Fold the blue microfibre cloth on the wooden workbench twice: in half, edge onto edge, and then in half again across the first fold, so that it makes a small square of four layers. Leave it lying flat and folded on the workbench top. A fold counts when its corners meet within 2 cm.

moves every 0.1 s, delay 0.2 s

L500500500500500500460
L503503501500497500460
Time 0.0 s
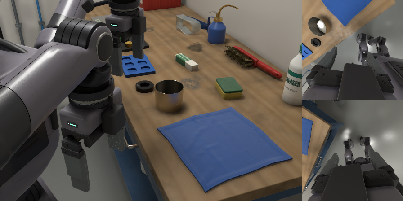C532 R477599352500600500456500410094e441559292 L484592433500600500455500411094e453554496

L507508502500494500460
L514516504499488500500
L521524507500481500477
L527531509500476500500
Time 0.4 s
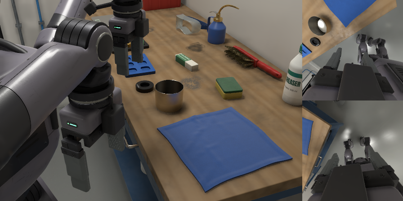C532 R477599352500600500456500410094e441559292 L487595434500600500464500407054e454555497

L531535509500474500500
L530535509500474500500
L529534509500475500500
L527533508500476499500
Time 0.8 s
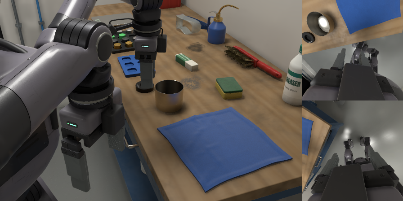C532 R477599352500600500456500410094e441559292 L499609438499600500499500400044e457556496

L525533508501478499500
L521530507501481499500
L517525506500485500500
L511516503500490499500
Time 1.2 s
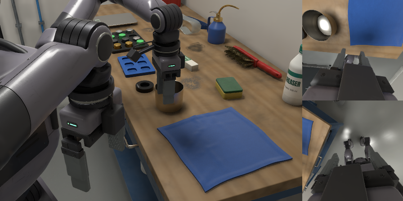C532 R477599352500600500456500410094e441559292 L510622441500600500531500405044e463558495

L505507501
L501501500
hold
hold
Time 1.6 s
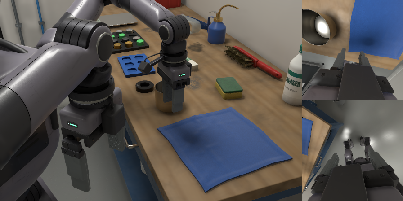C532 R477599352500600500456500410094e441559292 L513627442500600500539500408044e465559495

L499507499
L497519499
L495531499e506506500
L494536498
L495533498
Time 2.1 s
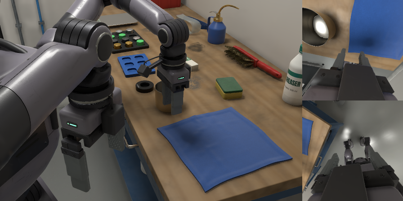C532 R477599352500600500456500410094e441560292 L512632442500600500539500408044e467560495

L498525499
L500517500
L500511500
L500506500
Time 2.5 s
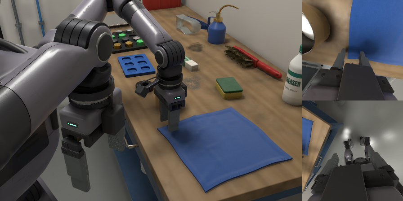C532 R477599352500600500456499410094e441559292 L511644441500600500539500408044e470565495

hold
L500503501500500501500
hold
hold
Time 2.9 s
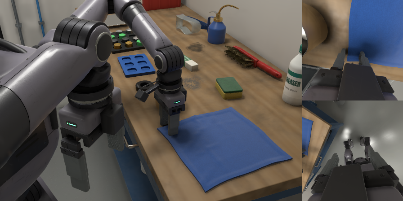C532 R477599352500600500456500410094e441559292 L511646441501600500539500408044e470565495

L500503500500500500489
hold
L501502498501500501478
L501502497501500501500
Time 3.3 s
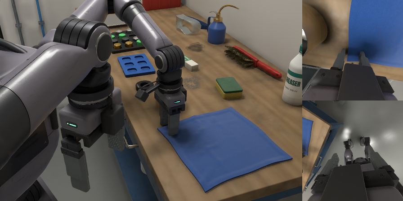C532 R477599352500600500456500410094e441560292 L511646441501600499539499408044e470565495

L501502497500500501467
L500502499
L500502498500500500494
L501502497501500500494
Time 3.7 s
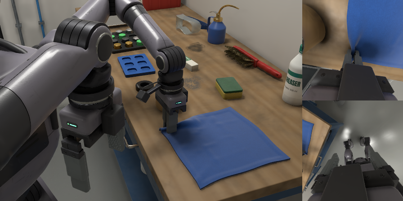C532 R477599352500600500456500410094e441560292 L511646440500600499539499408011e472567495

L501503497
L501503498
L501502498
hold
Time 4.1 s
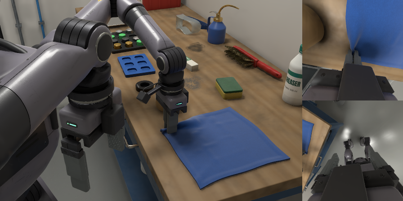C532 R477599352500600500456500410094e441559292 L512646439500600500539500408007e473568495

L500500499
L501494498e501495497
L503487495501500501500
L505477491502500501500
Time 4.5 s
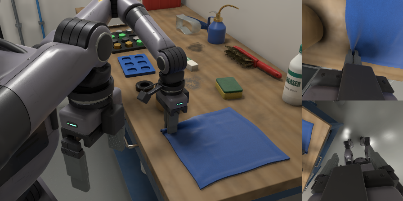C532 R477599352500600500456499410094e441560292 L512645438500600500539500408007e473567494

L507470489503499501500
L508467486504499502500
L510468482506500503500
L514469475510500504500
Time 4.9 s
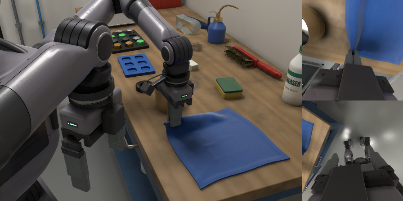C532 R477599352500600499456499410094e441559292 L514633433498600505539505408007e477561489

L517472468513500505500
L517477465514500506500e529474438
L515483470512500505500e526492451
L509491483507500503500e516501473
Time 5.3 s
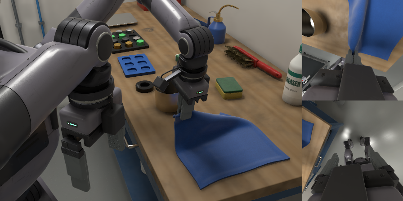C532 R477599352500600499456499410094e441559292 L520622420491597522538524411006e487546466

L503497494
L500500500
hold
hold
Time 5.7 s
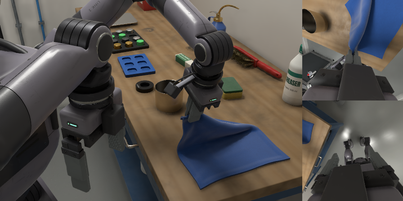C532 R477599352500600500456499410094e441560292 L522620415488595528537530412006e491546459

hold
hold
L500500501
hold
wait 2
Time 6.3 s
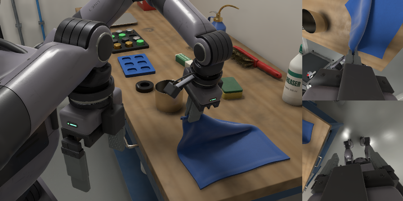C532 R477599352500600500456500410094e441560292 L522620416488595528537530412006e491546459

L503509490482500492500
L507518479466500485500
L511524470472500488500
L514526465487501495500
L513526468
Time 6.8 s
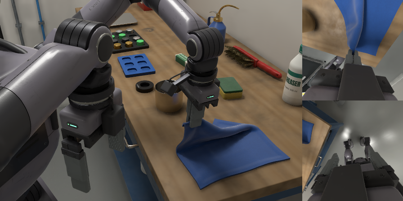C532 R477599352500600499456499410094e441560291 L525626409502600496539496408006e489553471

L510524478498500499500
L507521486
L506519487499500499500
L505515490
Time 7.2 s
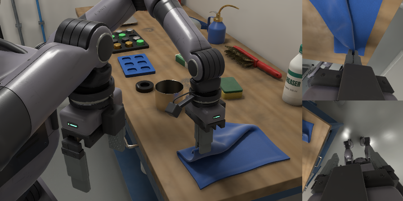C532 R477599352500600499456499410094e441560292 L529635399503600493538492408006e496554462

L503511494
hold
L501501499
hold
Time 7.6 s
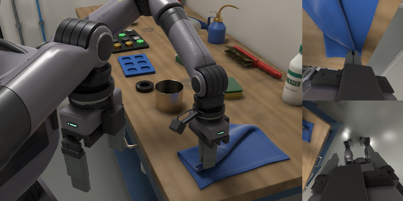C532 R477599352500600499456499410094e441560292 L530641395503600492538492408006e498556458

L500500500
L500500499500500500514
L501498496
L503496493500500500529
L504497493
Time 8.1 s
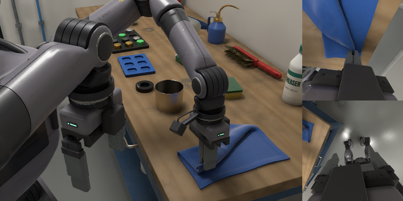C532 R477599352500600500456499410094e441560292 L530641395503600492538491408006e498556457

L503499494
L502499495
L502499495
L504500492
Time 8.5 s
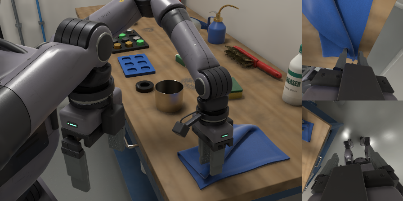C532 R477599352500600500456499410094e441560292 L532640392503600492538492408035e499555455

L506501487
L509501481
L511500476
L511500477500500499500
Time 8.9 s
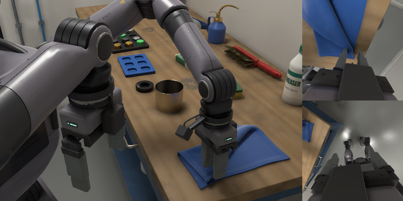C532 R477599352500600499456499410094e441560292 L534640387503600492538492408035e501556449

L509498481e507509487
L505487488500497500500e504506496
L503475495500494501500e499498501
L502468497500491500500e496492502
